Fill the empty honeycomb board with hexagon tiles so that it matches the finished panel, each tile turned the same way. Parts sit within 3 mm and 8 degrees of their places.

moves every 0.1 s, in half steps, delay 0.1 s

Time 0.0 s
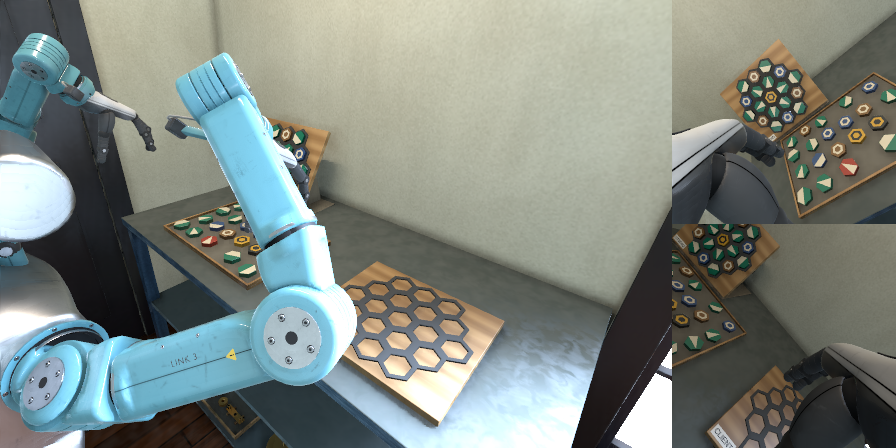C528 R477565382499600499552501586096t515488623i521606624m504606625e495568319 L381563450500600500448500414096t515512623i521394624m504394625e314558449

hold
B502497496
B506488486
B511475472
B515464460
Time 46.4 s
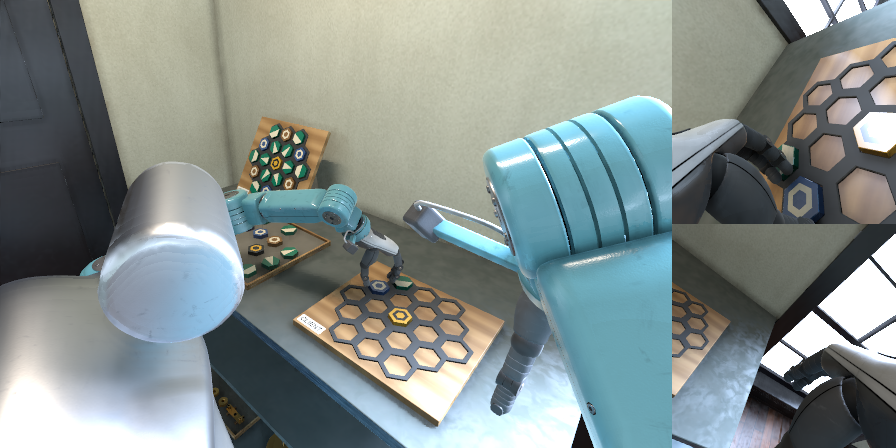C528 R548565306499600500582501557096t515488623i521606624m504606625e539568242 L529625420501600500405501468048t515485625i521423625m504421625e441596442

L476486528
L466488540
L454490554500502502500e444496520
L443492564
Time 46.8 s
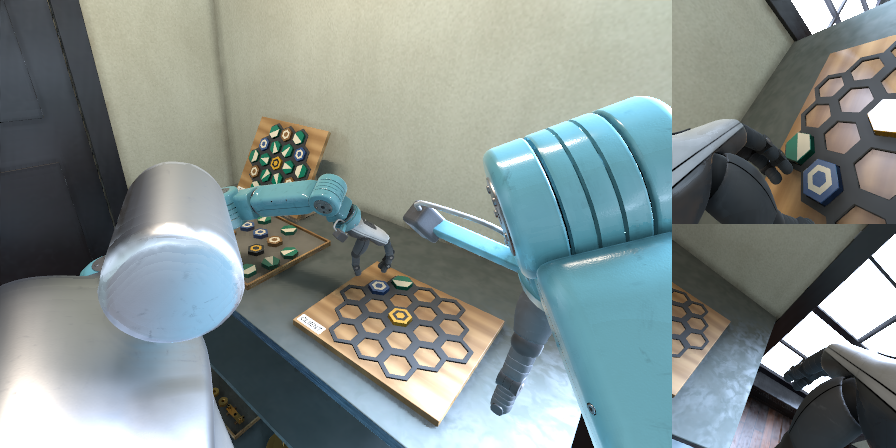C528 R548565306499600500582501557096t515488623i521606624m504606625e539568242 L524622425501600500405501468048t515485625i521422625m504422625e435595444

L433494571500502500500
L427496577500502500500
L423498583500504500500
L423498583
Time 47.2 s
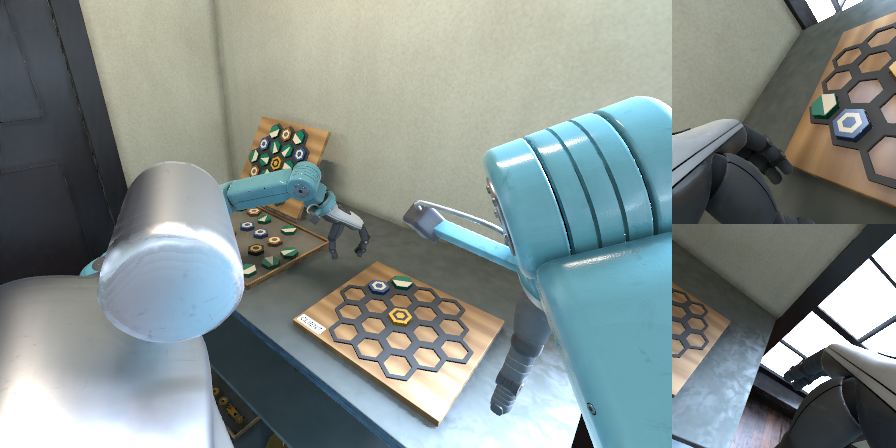C528 R548565306499600500582501557096t515488623i521606624m504606625e539568242 L510621441500600500405500470048t515485625i521422625m504422625e419596448

L423500581500502502500e422500501
L423502579500502502500
L423498579
L423496579500502500500
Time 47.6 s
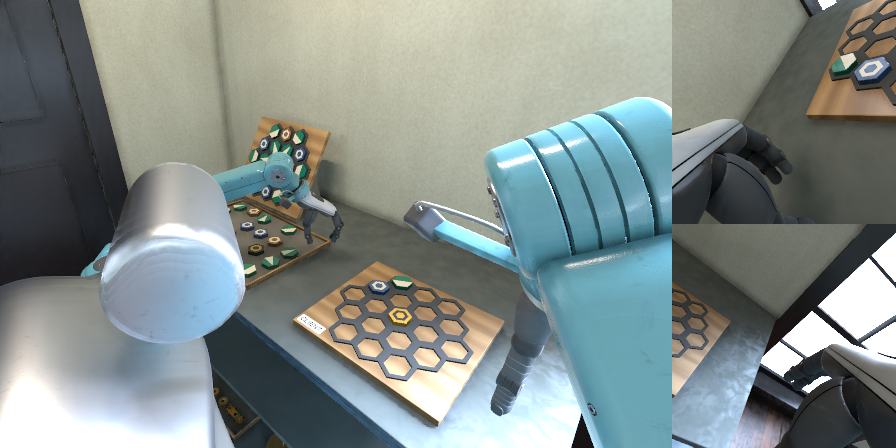C528 R548565306499600500582501557096t515488623i521606624m504606625e539569242 L492621460500600500404500472048t515485625i521422625m504422625e402597449

L423498579
L425500579500502502500
L427502579500502502500
L427504579500502500500
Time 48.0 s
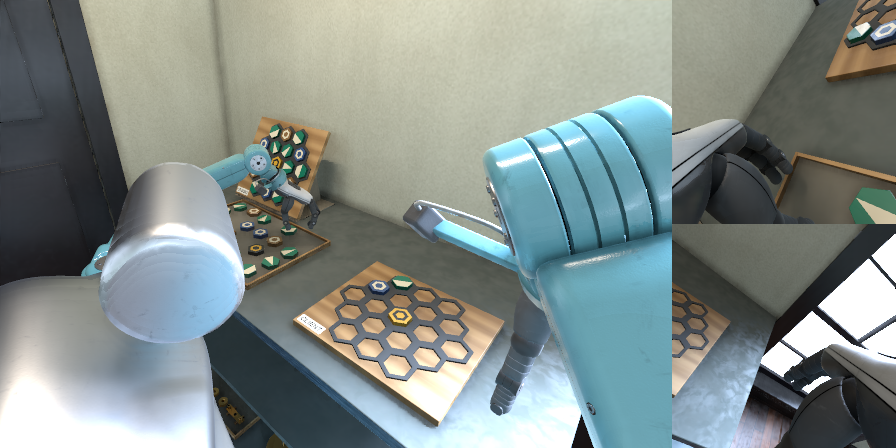C528 R548565306499600500582501557096t515488623i521606624m504606625e539569242 L477621475500600500404500473048t515485625i521422625m504422625e391597447

L427504581500502500500
L427504581500502502500e490492496
L433506575500502502500
L437506569502502500500
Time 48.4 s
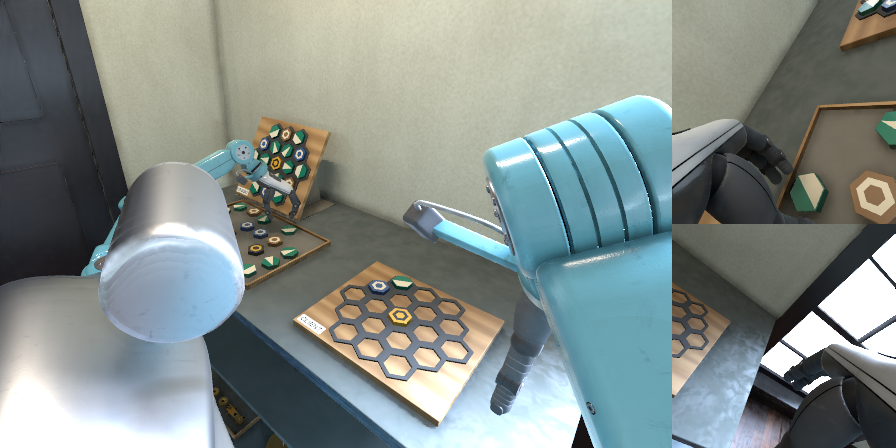C528 R548565306499600500582501557096t515488623i521606624m504606625e539568242 L459621495500600499403500475048t515485625i521422625m504422625e387597446

L445508562502502500500
L452508552
L462508540
L472510530500502502500
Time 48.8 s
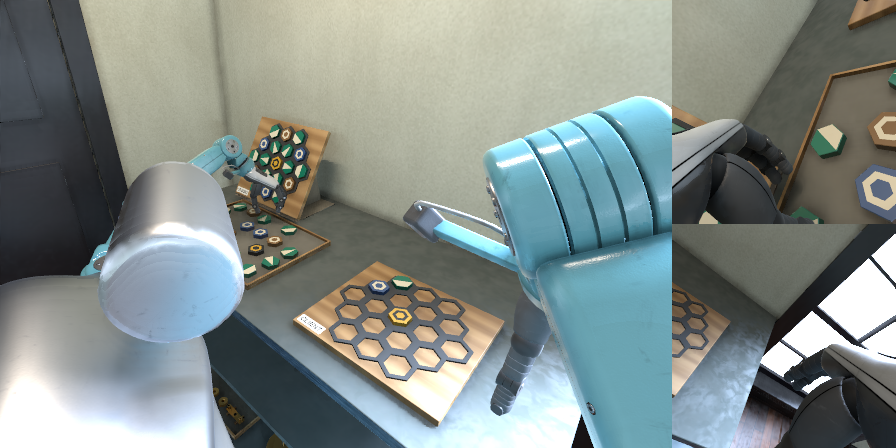C528 R548565306499600500582501557096t515488623i521606624m504606625e539568242 L448623507500600500403500476048t515485625i521422625m504422625e389596446

L482514522
L490516512
L496518504
L498518502
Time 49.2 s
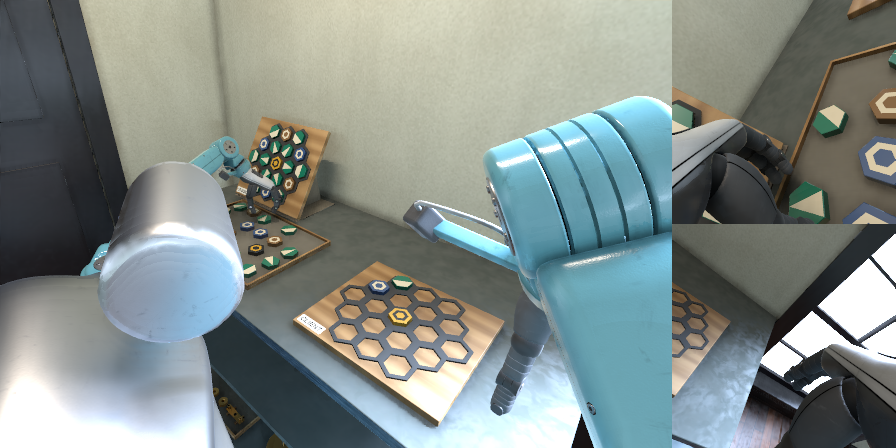C528 R548565306499600500582501557096t515488623i521606624m504606625e539568242 L444626511500600499403500477048t515485625i521422625m504422625e392596447

L500514500
L502510500
hold
hold
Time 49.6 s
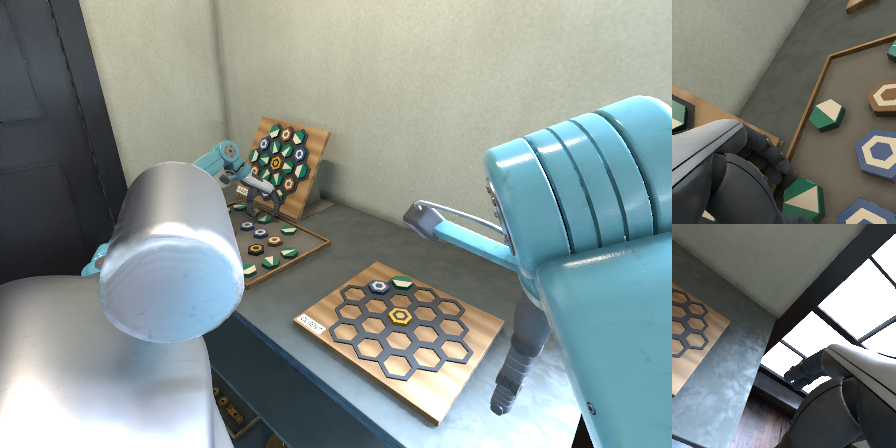C528 R548565306499600500582501557096t515488623i521606624m504606625e539568242 L444629511500600500403499477048t515485625i521422625m504422625e391597447

L500500500
hold
Lt500501500i500498500m500498500
L500502500502500498500
L498504500
L498508500
L500510502
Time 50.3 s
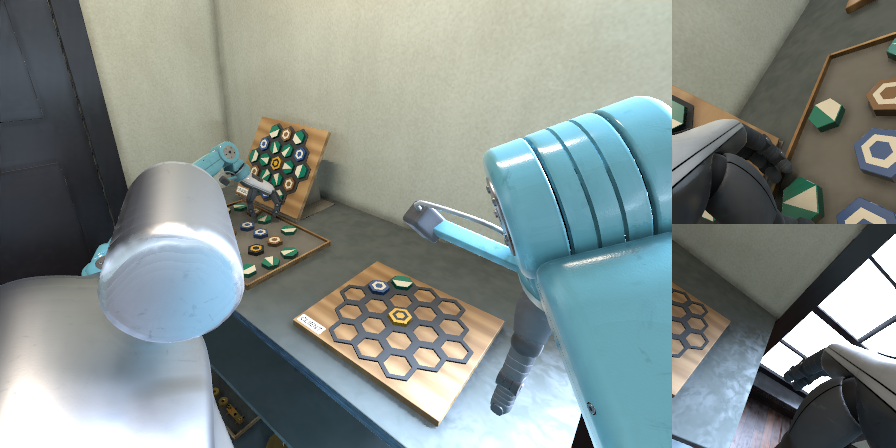C528 R548565306499600500582501557096t515488623i521606624m504606625e539568242 L444630511500600500403500477050t515486625i522420625m504420625e390598447

L500510500
L498510500
L498508500
L502506500
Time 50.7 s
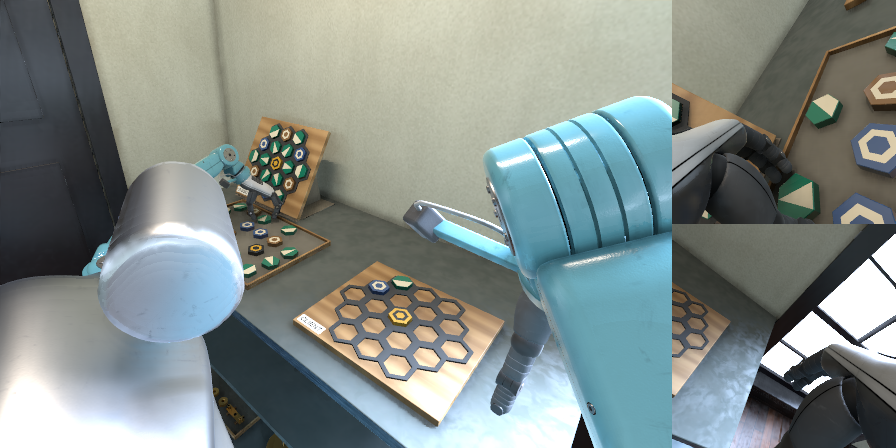C528 R548565306499600500582501557096t515488623i521606624m504606625e539568242 L444632511500600500403500477050t515486625i522420625m504420625e390599446

L502506500
L502504500
hold
hold
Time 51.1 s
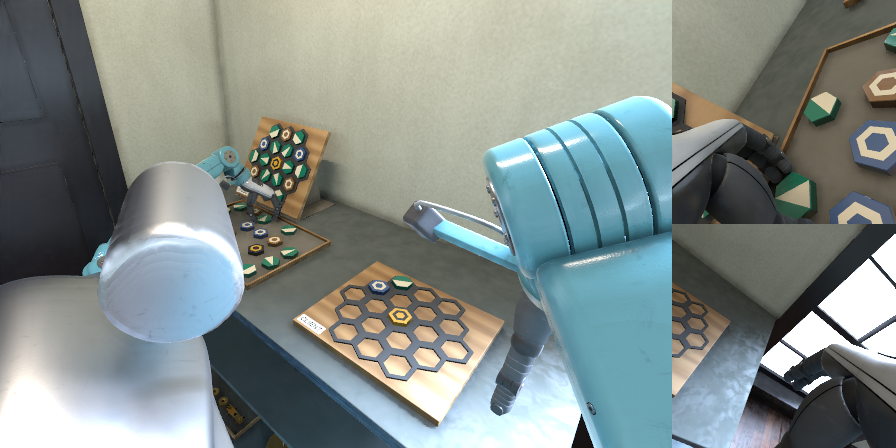C528 R548565306499600500582501557096t515488623i521606624m504606625e539568242 L444633511500600500403501477050t515486625i522420625m504420625e389599446

Lt500495500i500505500m500505500
hold
Lt500495500i500505500
Lt500495499i500504500m500504500
Lt500500499i500499500m500504500
Lt500498500i500501500m501500500
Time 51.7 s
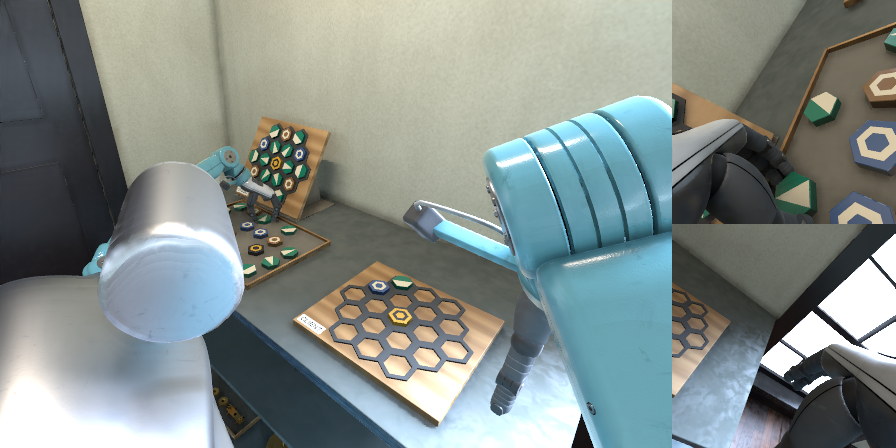C528 R548565306499600500582501557096t515488623i521606624m504606625e539568242 L444633511500600500403500477042t515482625i522425625m504424625e390599446

Lt501492499i499504499m500500499
Lt501487498i499507499m500502499
Lt501487498i499508499m500504499
Lt501487498m500505499
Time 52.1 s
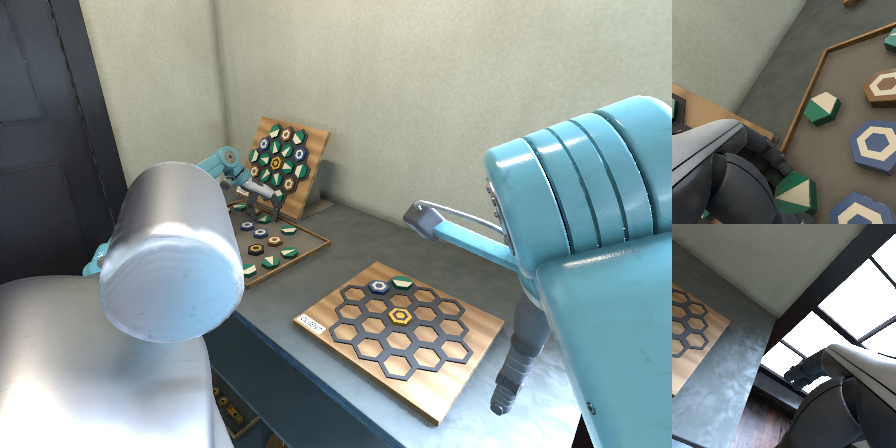C528 R548565306499600500582501557096t515488623i521606624m504606625e539568242 L444633511500600500403500477040t515480624i521425625m504425625e390599446

Li500509499
hold
hold
L500496498
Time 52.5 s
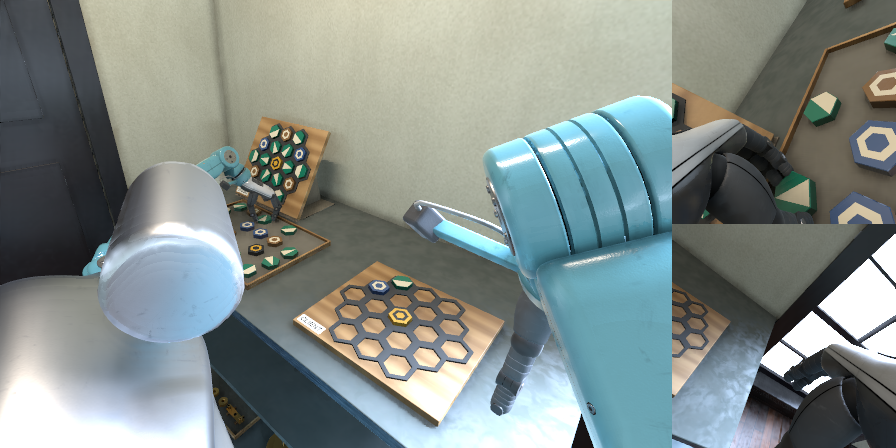C528 R548565306499600500582501557096t515488623i521606624m504606625e539568242 L444633511500600500403501477039t515480624i521426625m504425625e390599446

L500488498
L500476500
L502468498
L506470492
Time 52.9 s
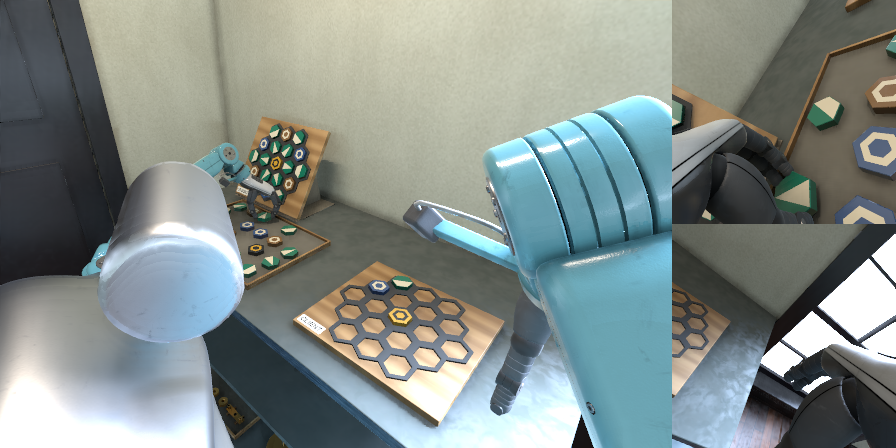C528 R548565306499600500582501557096t515488623i521606624m504606625e539568242 L444629511501600500403501477039t515480624i521426625m504425625e390598446

L514474484
L524480472
L536484460500498500500
L548486448
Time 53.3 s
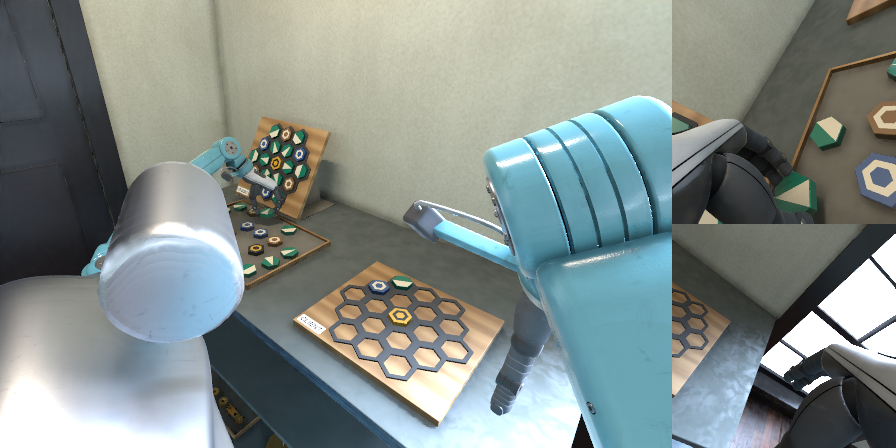C528 R548565306499600500582501557096t515488623i521606624m504606625e539568242 L448624506500600501403500477039t515480624i521426625m504425625e389597446

L557488436
L567492429500498500500e490496498
L575494423
L581494419498498500500
